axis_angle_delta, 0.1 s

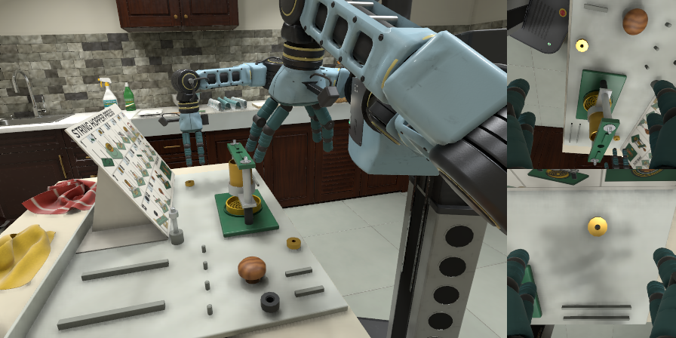R 579 -71 117, -1 0 -100, 39 -92 0, 112, tips 18 -66 131, 19 66 131, -19 66 131, -19 -66 131. L 262 259 242, 14 -21 -97, 85 53 1, 112, tips 18 66 131, 19 -66 131, -19 -67 131, -19 66 131. Base. Camera 229 754 377, 19 -92 -34, -98 -18 -4

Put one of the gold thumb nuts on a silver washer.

right position: 1.0 -0.4 -2.3; rotation: -0.09 -1.00 -0.02 0.6; gripper: 11.1; thumb: 0.0 0.0 0.0; index: 0.0 0.1 0.1; middle: 0.0 0.0 0.0; ring: 0.0 0.0 0.1
left position: 0.0 0.0 0.0; thumb: 0.0 0.0 0.0; index: 0.0 0.0 0.0; middle: 0.0 0.0 0.0; ring: 0.0 0.0 0.0
base: 0.0 0.0 0.0
